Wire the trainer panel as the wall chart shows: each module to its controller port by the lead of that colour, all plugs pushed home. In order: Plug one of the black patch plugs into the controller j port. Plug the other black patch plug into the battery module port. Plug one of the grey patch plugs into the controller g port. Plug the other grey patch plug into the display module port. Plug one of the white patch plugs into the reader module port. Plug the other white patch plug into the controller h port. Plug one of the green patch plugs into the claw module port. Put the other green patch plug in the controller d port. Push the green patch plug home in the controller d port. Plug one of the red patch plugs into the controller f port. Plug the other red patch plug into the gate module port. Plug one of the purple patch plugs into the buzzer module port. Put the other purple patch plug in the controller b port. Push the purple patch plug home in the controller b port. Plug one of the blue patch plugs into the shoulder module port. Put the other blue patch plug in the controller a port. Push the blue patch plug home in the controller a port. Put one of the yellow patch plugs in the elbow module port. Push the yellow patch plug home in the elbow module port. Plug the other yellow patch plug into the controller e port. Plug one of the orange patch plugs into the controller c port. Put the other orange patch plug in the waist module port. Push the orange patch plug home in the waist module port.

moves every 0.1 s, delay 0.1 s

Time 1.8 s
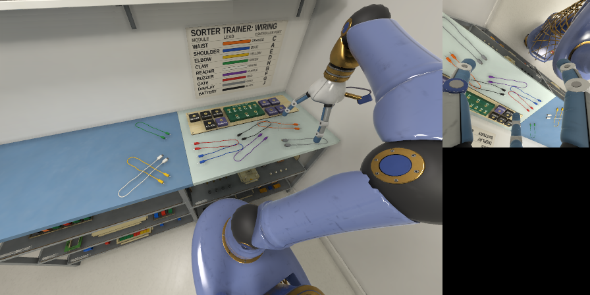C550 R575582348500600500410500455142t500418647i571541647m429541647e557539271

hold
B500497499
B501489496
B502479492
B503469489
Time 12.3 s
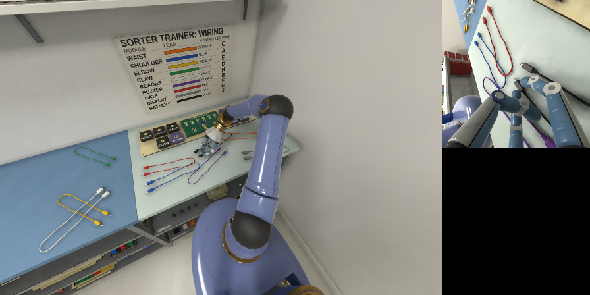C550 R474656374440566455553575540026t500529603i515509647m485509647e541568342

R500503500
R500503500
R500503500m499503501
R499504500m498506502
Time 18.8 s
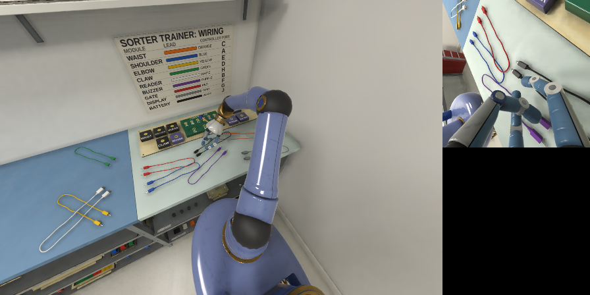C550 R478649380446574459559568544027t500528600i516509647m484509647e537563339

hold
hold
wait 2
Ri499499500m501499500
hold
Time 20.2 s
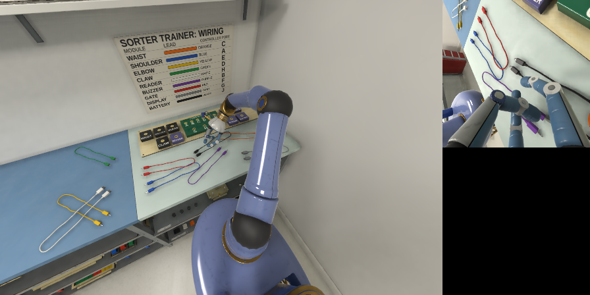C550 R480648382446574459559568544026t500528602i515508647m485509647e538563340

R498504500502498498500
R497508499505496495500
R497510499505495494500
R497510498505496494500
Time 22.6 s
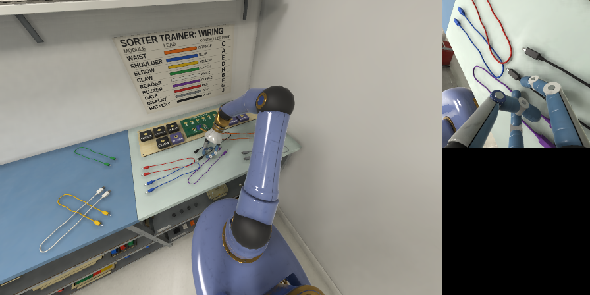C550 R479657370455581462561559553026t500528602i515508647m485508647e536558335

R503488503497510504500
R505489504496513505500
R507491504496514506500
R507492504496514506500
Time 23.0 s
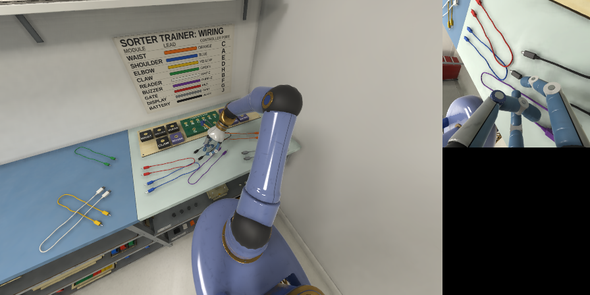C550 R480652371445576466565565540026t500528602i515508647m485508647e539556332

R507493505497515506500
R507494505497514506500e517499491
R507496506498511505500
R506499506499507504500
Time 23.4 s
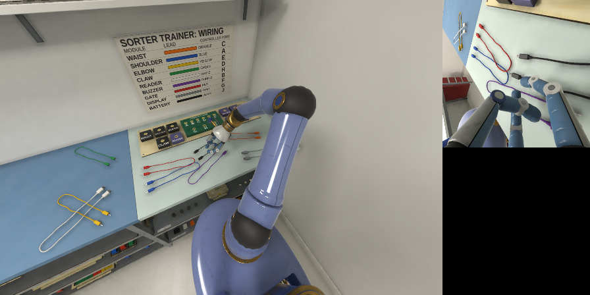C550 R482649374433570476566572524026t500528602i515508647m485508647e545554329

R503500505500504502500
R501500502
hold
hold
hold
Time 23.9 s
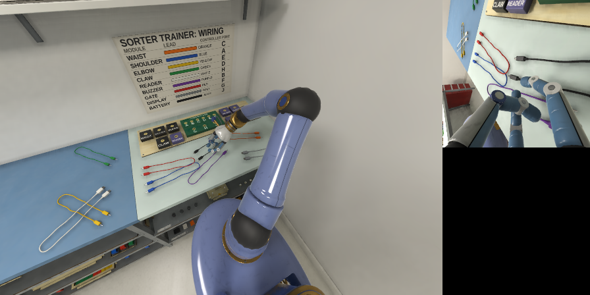C550 R484649375430568479565573520026t500528602i515508647m485508647e548555328

hold
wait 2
R496498505500496500500
R493496511499491501500
R491497515499487502500
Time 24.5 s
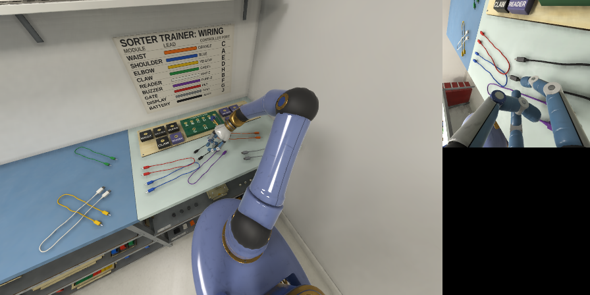C550 R483648377431568476564573523026t500528602i515508647m485508647e547556329

R491498515499484502500
R490499515499483502500
R489500515499482502500
R489502514499482502500
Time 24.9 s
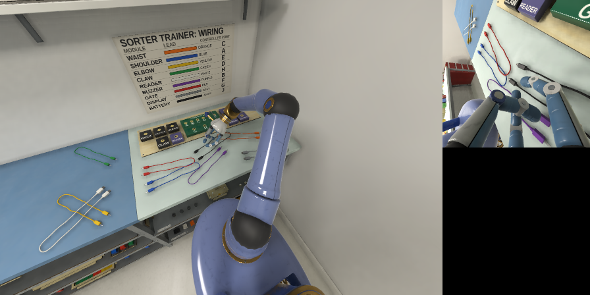C550 R479647383436566459555576535026t500528602i515508647m485508647e543565339

R490505512499483502500
R491508510499487502500
R492510508499492501500
R495507505
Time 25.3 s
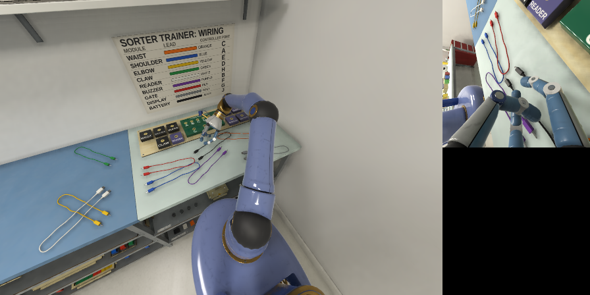C550 R475649387445563445544578545026t500528602i515508647m485508647e535578349

R498503502500499500500
R500500500
hold
hold
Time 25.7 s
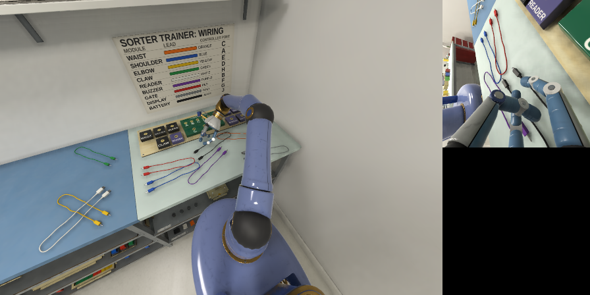C550 R474651388446563444543578546026t500528602i515508647m485508647e533582352

hold
hold
hold
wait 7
R493504492
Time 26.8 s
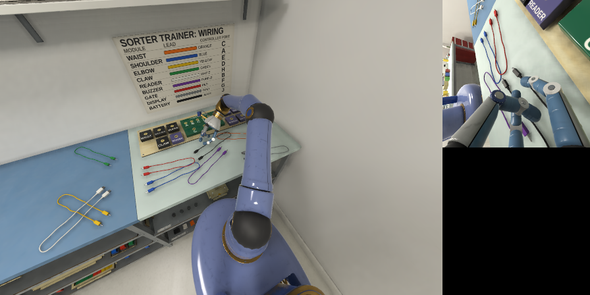C550 R474651388446563444543578546026t500528602i515508647m485508647e533581351

R486509484500499500500
R483511481
R485511483499499500500
R490511488
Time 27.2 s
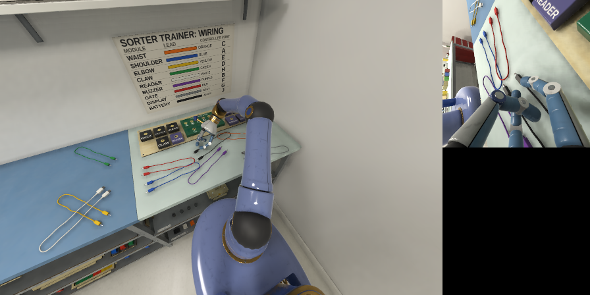C550 R469655382447563443543578546026t500528602i515508647m485508647e532579351

R494511493
R498508497
hold
hold
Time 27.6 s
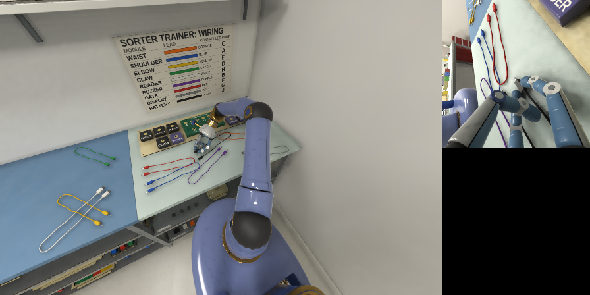C550 R466658379447562443543578546026t500528602i515508647m485508647e531580351

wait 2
R500501500
R500503500
R499503500
R499503500
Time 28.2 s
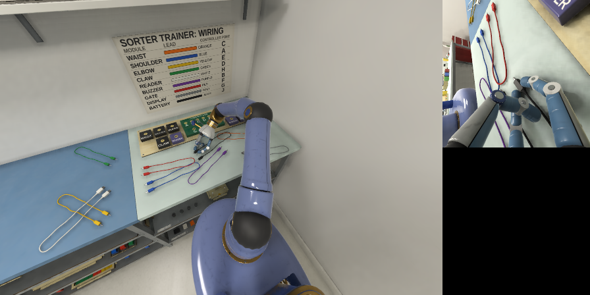C550 R466659379447562443543578546025t500528602i515508647m485508647e531580351

R500503500i500502500m500502500
R500500500i501504500m500503500
R500499500i501506501m500506501
Ri501508501m500508501
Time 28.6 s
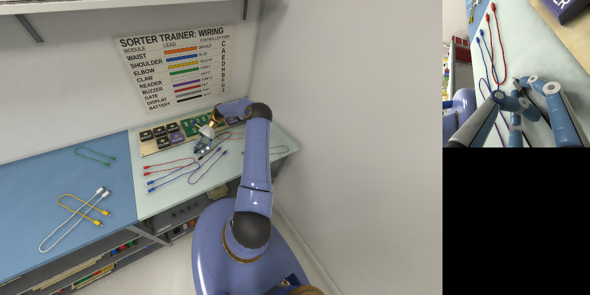C550 R466659379447562443543578546025t500528602i515508646m485507646e531581351

Ri502508502
Rm499507501
hold
Ri494496500m506495500
Ri487492493m512491493
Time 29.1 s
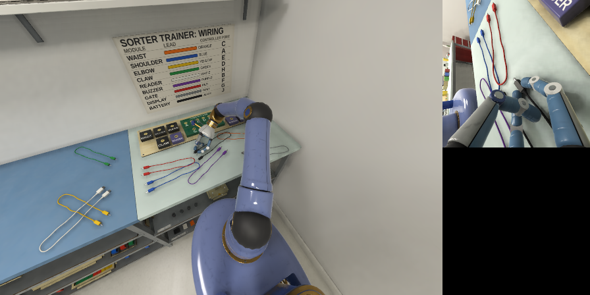C550 R466659379447562443542578546026t500528602i515510646m486510646e531580351

hold
Ri490496494m510496494
Ri491500496m509501496
Ri492501497
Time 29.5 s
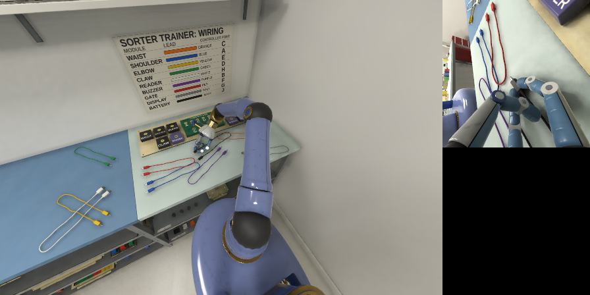C550 R466659379447562443543578546019t500528602i511503644m488503644e531581351

Rt500500498
hold
hold
hold
Ri486494492m514494492
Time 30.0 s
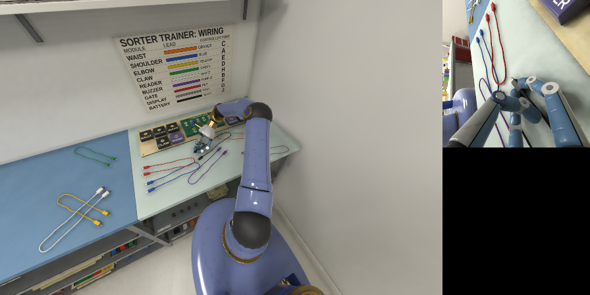C550 R466659379447562443543578546020t500528600i512505645m489505645e531581351

Rt500500501
Rt500500502
Ri487498493m513498493
hold
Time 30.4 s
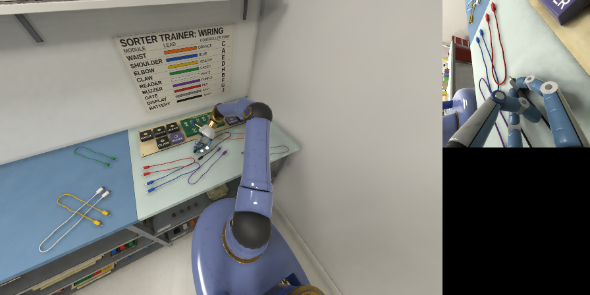C550 R466659379447562443543578546018t500528601i512501644m489501644e531581351

Rt500500498i487499494m513500494
Rt500500497
hold
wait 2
R496488495
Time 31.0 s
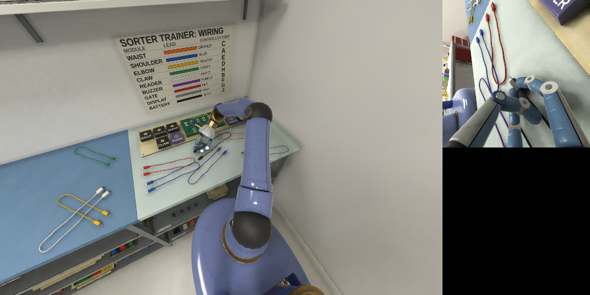C550 R466659379447562443543578546018t500528599i512502644m489501643e531581351

R492475490
R488462485501499499500
R486456482502499498500
R485454481505497495500
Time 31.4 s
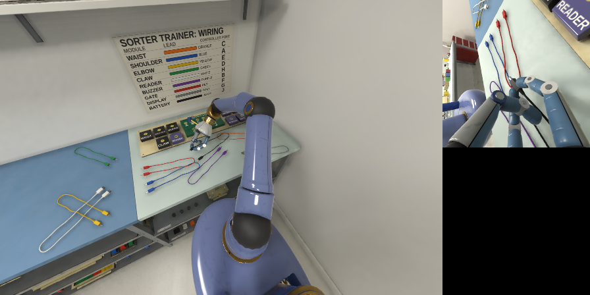C550 R463648375448564443543577547018t500528599i512502644m489501643e530573347

R487456483509494492500
R487459487512493490500
R488462490513493489500
R490464492514492489500
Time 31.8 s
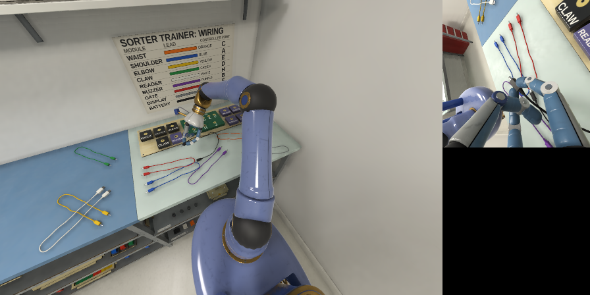C550 R457630369460577450548564560018t500528599i512502644m489501643e524557336

R492465494515492489500
R497466500515493490500e488484479
R502469508515493490500
R508476518515493490500
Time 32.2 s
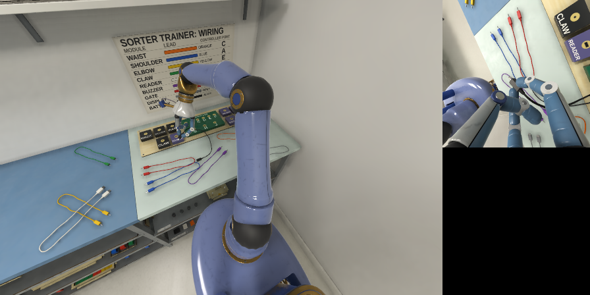C550 R456616368477591465548541577018t500528599i512502644m489501643e517547325

R512485523515492491500
R514492526516492491500
R514497528516492492500
R514501529517493492500
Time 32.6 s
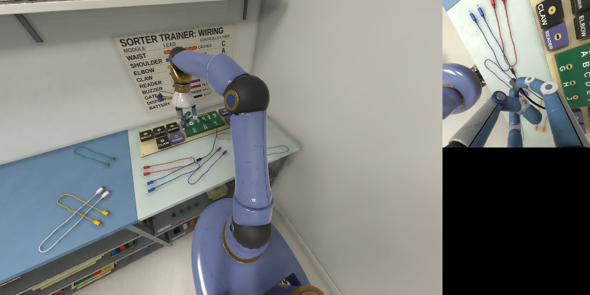C550 R461610378493599485543516589018t500528599i512502644m489501643e514545322

R515505529517493492500
R515507528518493493500
R515508528518492494500
R516509527518492494500
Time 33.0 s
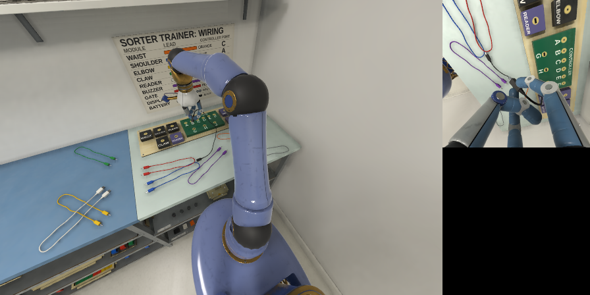C550 R467612391503600509534490594018t500528599i512502644m489501643e513544320

R516510527518493494500
R515512527518493495500
R515513527519493495500
R515513526519493496500
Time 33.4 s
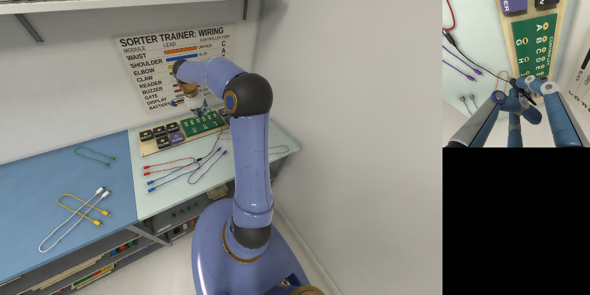C550 R473616403508593535522464591018t500528599i512502644m489501643e514542316

R516513525519492497500
R517516525518492497500
R517519526518493497500e501500501
R519524532516494498500
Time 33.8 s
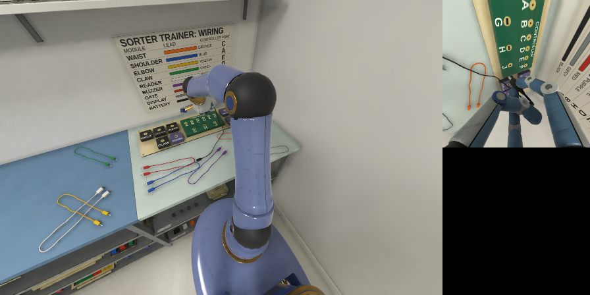C550 R480621415508581558511441580018t500528599i512502644m489501643e514540314

R522529535513494499500
R520536532508496500500
R517540524
R511538514
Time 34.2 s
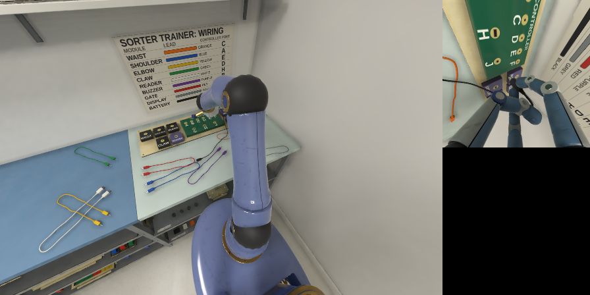C550 R488633428505571570505429571018t500528599i512502644m489501643e513544320

R504531505
R500518500
R500507500
hold
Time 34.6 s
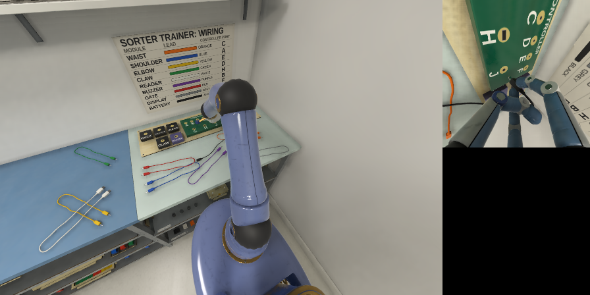C550 R489644431504571571505429570018t500528599i512502644m489501643e509550327

hold
Ri488498496m512498495
Ri485497492m515497492
Rt500500501
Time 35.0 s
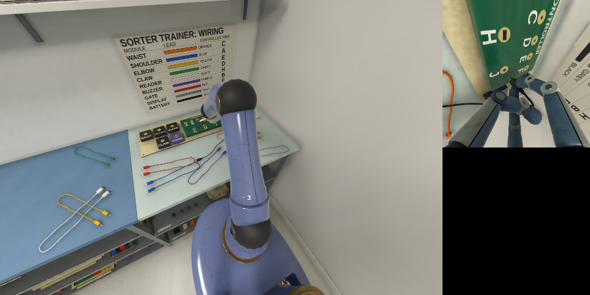C550 R489644431505571571505429570018t500528599i512502645m489501644e509550327

Rt500500502
hold
Rt500500502
hold
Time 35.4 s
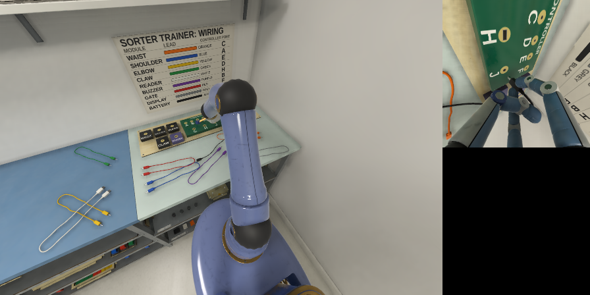C550 R489644431505571571505429570018t500528601i512501644m489500643e509550327

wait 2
R500503501
R500506503
R500509503
R500509502501500501500
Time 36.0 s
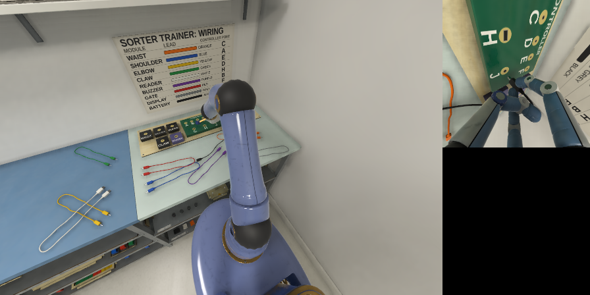C550 R489645432505571571505429570018t500528602i512501644m489500643e508551328

R500508501
R500506500
R499505500
R499504501
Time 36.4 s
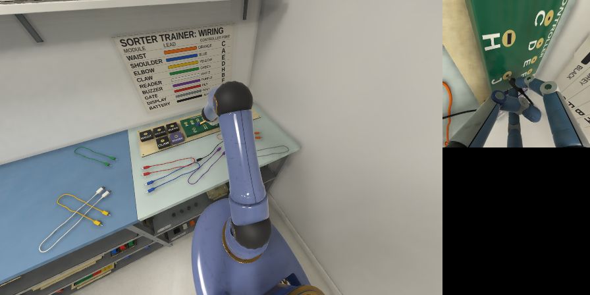C550 R489649432504570571506429570018t500528602i512501644m489500643e507552329

R500503501
R500503500
R500503500
hold
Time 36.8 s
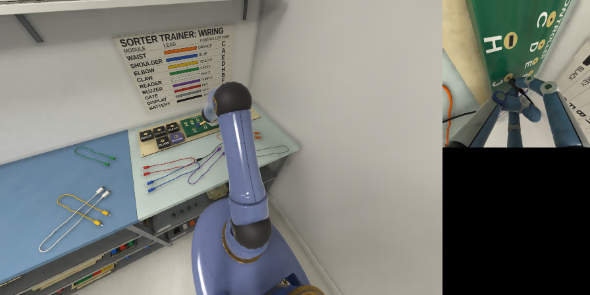C550 R489650432504570571506428570018t500528602i512501644m489500643e507553330

hold
hold
hold
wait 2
R500504500
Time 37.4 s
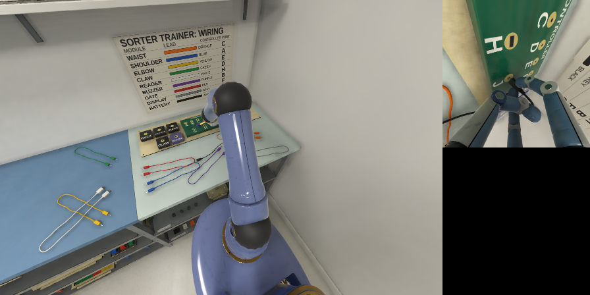C550 R489650432504570571506428570018t500528602i512501644m489500643e507553330

R500505500
R500507500
R500508500
R500509500
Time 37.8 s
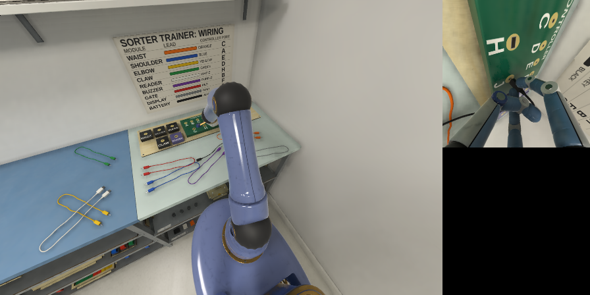C550 R489651432504570572506428569018t500528602i512502644m490501643e507553331

R500510500
R500510500
R500510500
hold
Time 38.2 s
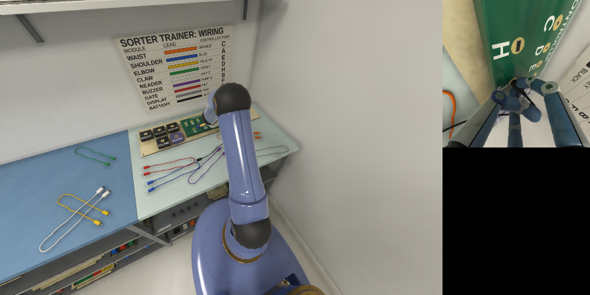C550 R489653432504570572506428569018t500528602i512503644m490502643e507554332

R500507501
hold
hold
hold
R500500501
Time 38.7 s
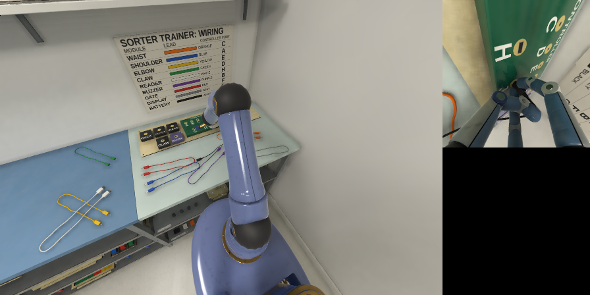C550 R489653432504570572506428569018t500528602i512503644m490502643e507554332

R500496501
R500496501
hold
hold
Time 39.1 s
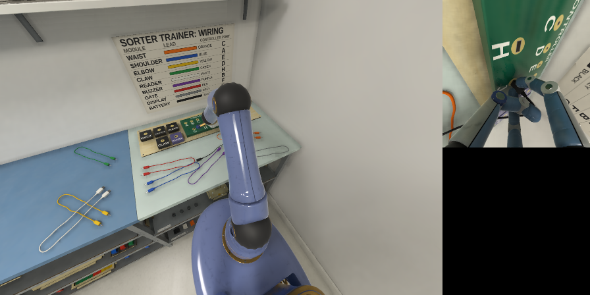C550 R489653432504570571506429570018t500528602i512501643m489500643e507554331

R500498500
hold
hold
Rt500500498i503503499m496503499
Rt500499497i506504499m494504499
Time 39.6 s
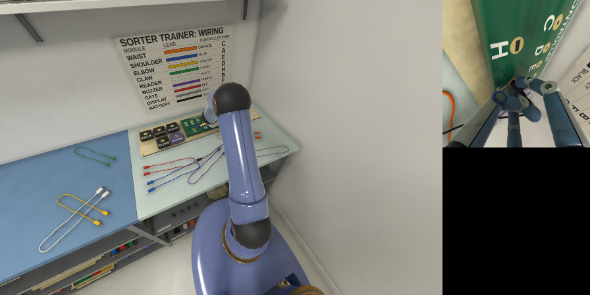C550 R489652432504570571506429570018t500528602i512500643m489499643e507554331

hold
Rt500500499i506504499m494504499
Ri503504502m496505502
Rt500500501i499504503m500504503
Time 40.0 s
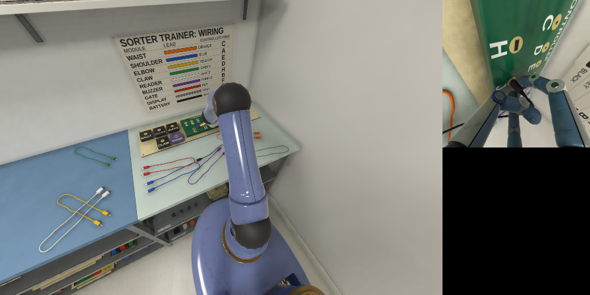C550 R489652432504570571506429570026t500527599i518504642m483503641e507554331

Rt500500501i496502502m504503502
Rt500500502i496501502m504501502
Rt500501502i498501502m502501502
Rt500501502
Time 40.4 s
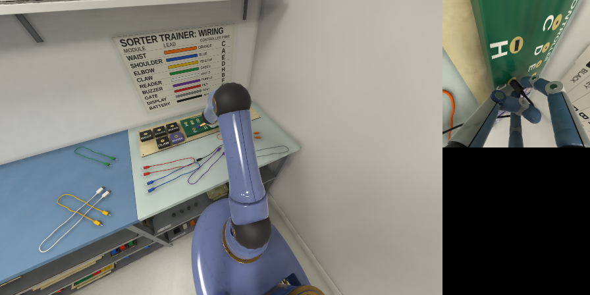C550 R489652432504570571506429570026t500528601i516508646m485507645e507554331

Rm500501502
hold
R500498498
R499490490
R498480481499500500500
R498471471497501500500
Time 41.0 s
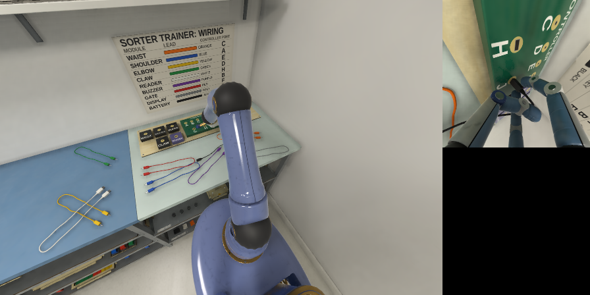C550 R489651430504570571506429570027t500529602i515509647m485508647e507552329

R498468466495504500500
R497473471490507501500
R497482478485509502500
R498488482483510503500
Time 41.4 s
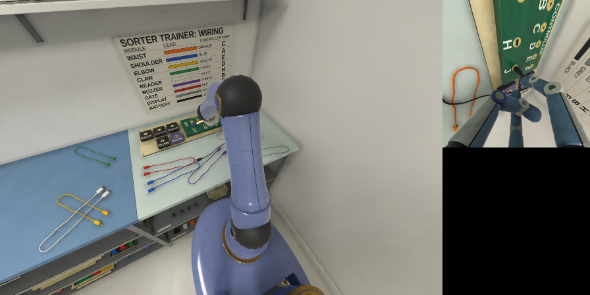C550 R488638418507575566510433574027t500529602i515509647m485508647e510543318

R498490483483510503500
R498491483483510504500
R498493484483511504500
R498493484483511505500
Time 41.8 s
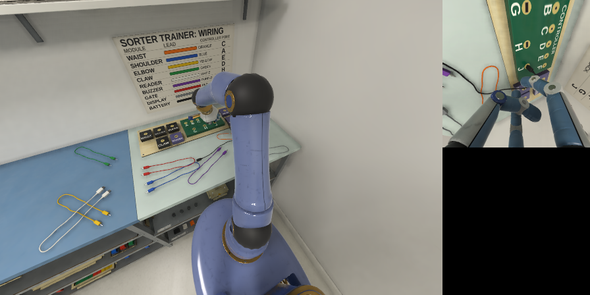C550 R487634410511588546524453585027t500529602i515509647m485508647e515543318

R498494484483510506500
R498495484483510507500
R499496485484511507500e509507512
R498498485485511507500
